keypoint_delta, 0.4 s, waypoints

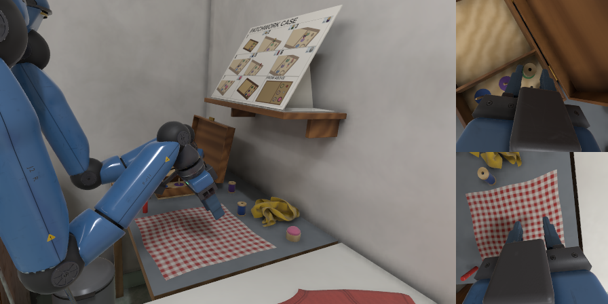R -17 321 670, 44 87 24, 48 0 -88, 44. L -114 353 1083, 12 76 63, 98 0 -18, 39. Base. Camera 420, 2 24 97, 100 -6 0

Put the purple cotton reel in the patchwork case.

R500500500 L569509410479485527478484511 B500500500
